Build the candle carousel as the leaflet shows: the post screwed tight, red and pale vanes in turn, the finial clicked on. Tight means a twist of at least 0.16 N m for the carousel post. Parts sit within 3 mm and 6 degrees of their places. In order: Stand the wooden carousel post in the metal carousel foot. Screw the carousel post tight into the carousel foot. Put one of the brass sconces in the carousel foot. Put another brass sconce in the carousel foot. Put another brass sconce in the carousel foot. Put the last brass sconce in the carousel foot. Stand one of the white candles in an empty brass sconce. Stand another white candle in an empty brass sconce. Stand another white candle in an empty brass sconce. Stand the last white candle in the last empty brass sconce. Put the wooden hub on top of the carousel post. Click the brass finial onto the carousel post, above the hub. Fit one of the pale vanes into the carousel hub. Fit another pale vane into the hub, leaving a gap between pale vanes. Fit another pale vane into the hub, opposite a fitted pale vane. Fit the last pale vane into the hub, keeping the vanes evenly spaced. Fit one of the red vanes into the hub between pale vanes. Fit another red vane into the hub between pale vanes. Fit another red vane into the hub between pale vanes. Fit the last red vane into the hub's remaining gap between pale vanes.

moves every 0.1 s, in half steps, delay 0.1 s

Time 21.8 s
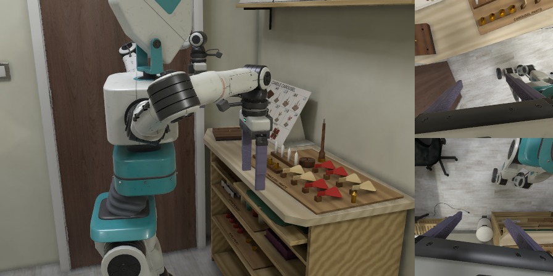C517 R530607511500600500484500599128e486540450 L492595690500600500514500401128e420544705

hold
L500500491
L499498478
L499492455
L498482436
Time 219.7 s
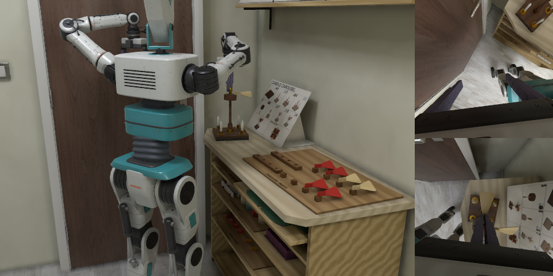C517 R529602799500600500599500511005e537548724 L411576780500600501583500444128e342520753

R501506502
hold
hold
hold
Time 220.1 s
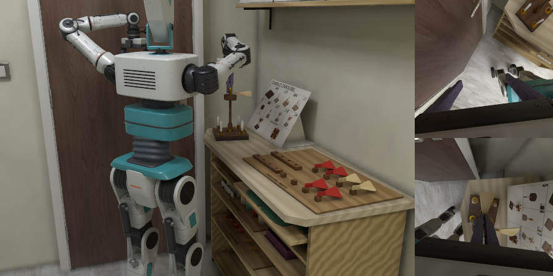C517 R529603799500600500599500511005e537548724 L411576780500600501583500444128e342520753

R498502501500500500514
R498502501500500500505
hold
hold
hold
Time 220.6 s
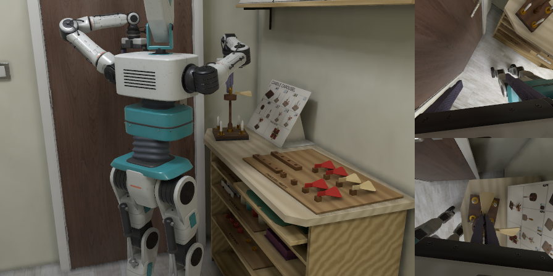C517 R529603799500600500599500511009e537548724 L411576780500600501583500444128e342520753

hold
hold
hold
R500484500
R500466500
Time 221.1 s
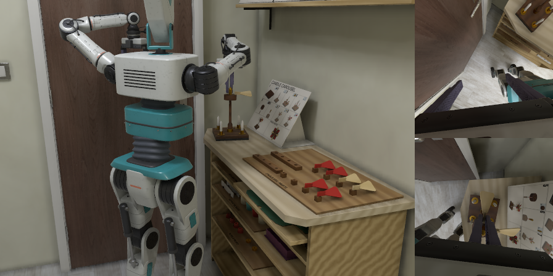C517 R529603799500600500599500511009e537548724 L411576780500600501583500444128e342520753

R501454497
R504452491500500500511
R518458466500502500500
R532470436500504500500
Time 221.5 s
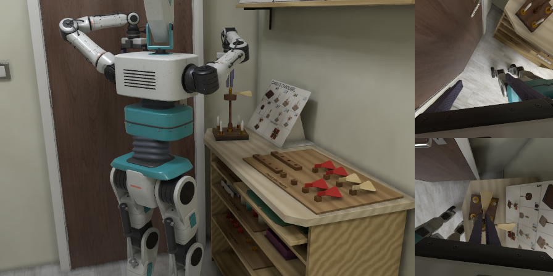C517 R529594798500600500599500511009e536544724 L411576780500600501583500444128e342520753

R549488408500508500500
R560508391498514501500
R562528386499520503500e596510395
R557540386497524504500e582518391
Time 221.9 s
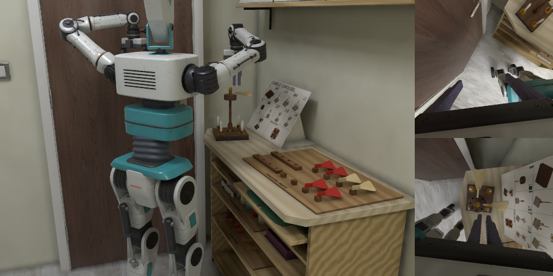C517 R541592777501600501600499503020e561543702 L411576780500600501583500444128e342520753

R556548384496528502500
R557552386496528502500
R559550385497528504500
R559548385497528504500
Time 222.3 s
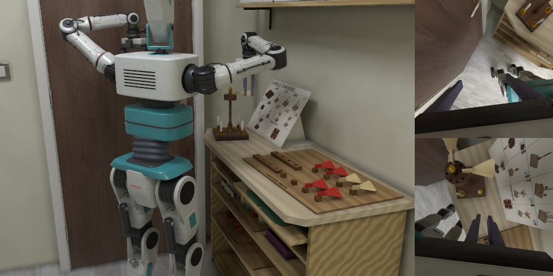C517 R552601755500600501599500485020e572548683 L411576780500600500583500444128e342520753

R557550386496528502500
R558550388496528502500
R557550386496528502500
R556548384496526502500
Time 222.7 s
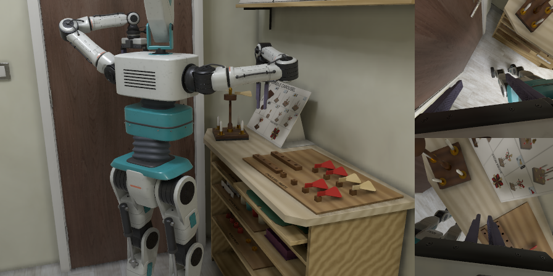C517 R567613727498600500592502462020e577558649 L411576780500600500583500444128e342520753

R555544382496526502500
R555538382496528502500
R556536384496528502500
R560534387496526500500
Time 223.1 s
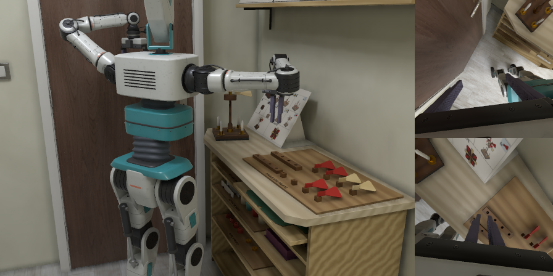C517 R578621704496600499584503446020e572562630 L411576780500600501583500444128e342520753

R560532387496526500500
R556530384496528502500
R554530383498528501500e451514438 Le501500502
R555530382497526499500e454516447
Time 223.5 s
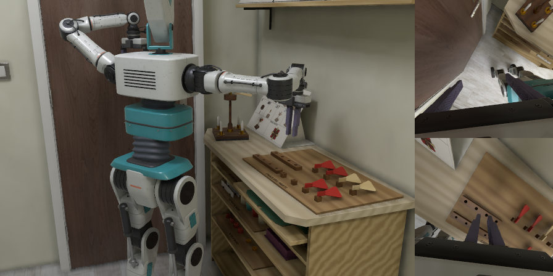C517 R592628679495600498571503429020e562565612 L411576780500600501583500444128e342520753

R557528386497526499500e461510460
R559528385496528500500e472504472
R563526383496528500500e478502480
R563524385497526499500e487502489
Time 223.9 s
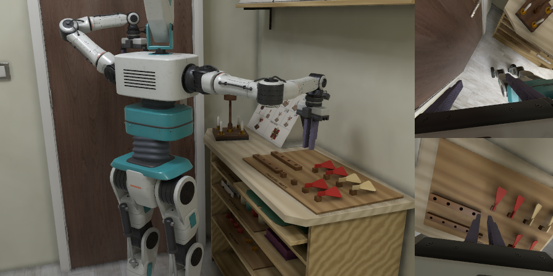C517 R606636650493600498552502415020e552567601 L411576780500600501583500444128e342520753

R562524386497524499500e495500496
R556522389497520499500e504500503
R549520404497512499500e509500509
R542518426497506499500
